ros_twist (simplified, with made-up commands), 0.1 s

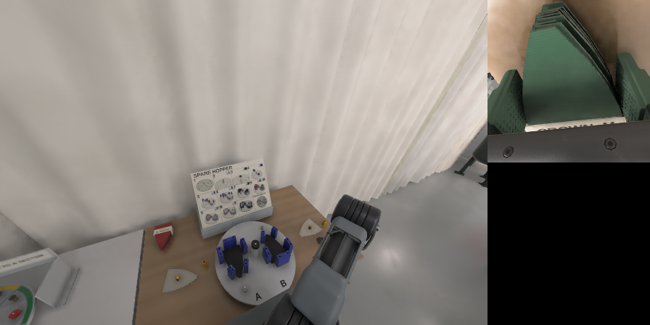R 270 -469 829, 0 0 -100, 100 -6 0, 80. Base. Camera 23 131 1643, 78 -33 -54, -39 -92 0

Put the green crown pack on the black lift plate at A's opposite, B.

twist: {linear: {x: 0.009, y: 0.016, z: 0.191}, angular: {x: 0.01, y: 0.00, z: -0.17}}
gripper: {position: 0.069}
cmd_vel: {linear: {x: 0.000, y: 0.000}, angular: {z: 0.00}}
